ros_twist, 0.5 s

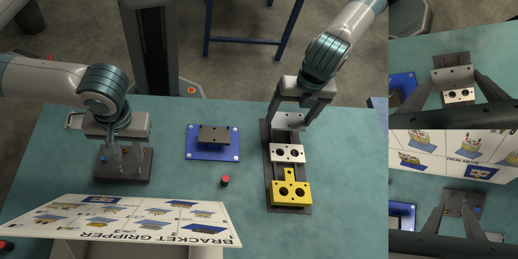R 616 -195 119, 0 0 -100, -34 -94 0, 42. L 614 259 81, 0 1 -100, 35 94 1, 99. Base. Camera 944 -152 756, -48 18 -86, 30 95 3

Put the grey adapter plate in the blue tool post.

right_twist: {linear: {x: 0.000, y: -0.001, z: 0.000}, angular: {x: 0.00, y: 0.00, z: 0.00}}
right_gripper: {position: 0.042}
left_twist: {linear: {x: -0.029, y: -0.207, z: 0.038}, angular: {x: 0.00, y: 0.00, z: 0.00}}
left_gripper: {position: 0.089}
cmd_vel: {linear: {x: 0.000, y: 0.000}, angular: {z: 0.000}}
